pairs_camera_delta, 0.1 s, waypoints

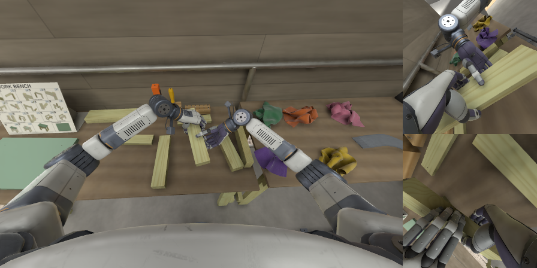R -11 20 645, -96 27 -8, 6 47 88, 31, tips 15 23 124, 21 69 125, 4 69 125, -12 69 121, -28 68 109. L -32 -19 664, 7 50 86, -97 23 -6, 57, tips 15 -7 124, 21 -79 125, 4 -79 125, -12 -79 122, -27 -78 109. Base. Head 0 52. Camera 684, 0 -62 -79

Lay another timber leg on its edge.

R: position x=+0 y=+0 z=+0 rotation rx=-0.3 ry=+0.2 rz=-0.1 grip=-15 thumb thumb_x=+1 thumb_y=+30 thumb_z=-9 index index_x=+0 index_y=-15 index_z=-4 middle middle_x=+1 middle_y=-9 middle_z=-3 ring ring_x=+0 ring_y=-5 ring_z=-1 little little_x=+1 little_y=-2 little_z=+0 | L: position x=+0 y=-1 z=-1 rotation rx=-0.2 ry=-0.1 rz=+0.1 grip=-13 thumb thumb_x=-1 thumb_y=-7 thumb_z=+0 index index_x=+0 index_y=+3 index_z=-1 middle middle_x=+0 middle_y=+1 middle_z=-1 ring ring_x=+0 ring_y=+0 ring_z=+0 little little_x=+0 little_y=+0 little_z=+0 | base forward=+0 left=+0 turn_left=+0.0 | head pan=-0.1 tilt=+0.0
